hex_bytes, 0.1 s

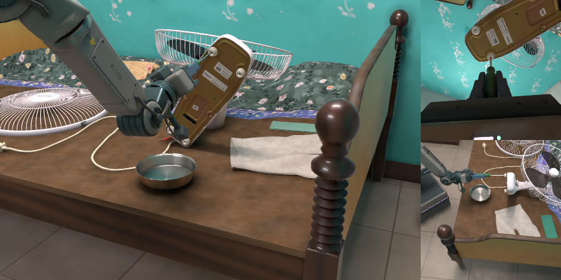R -52 247 998, 39 -18 90, -74 52 43, 20. Camera 1007, -1 39 92, 100 2 0

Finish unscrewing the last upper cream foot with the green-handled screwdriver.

8027FC7F87E880A524FFF
